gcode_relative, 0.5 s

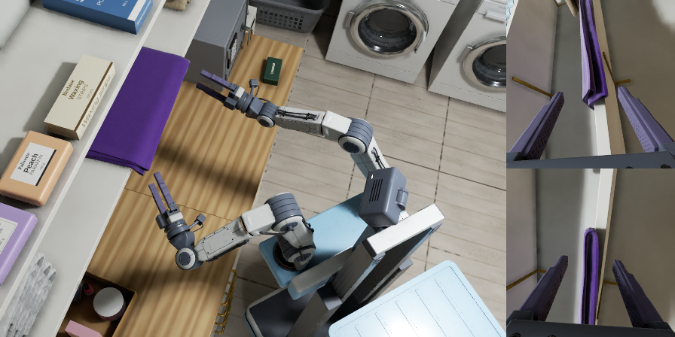R 837 253 1387, 77 61 19, 13 13 -98, 64. L 567 538 1381, 98 -2 18, 18 18 -97, 78. Camera -146 737 2822, 38 -29 -88, -48 -87 8

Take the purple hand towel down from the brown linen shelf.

T1 G91 G1 X41.5 Y27.7 Z8.8 A-1.5 B1.5 C0.0 S64.4
T2 G91 G1 X56.4 Y-0.5 Z8.9
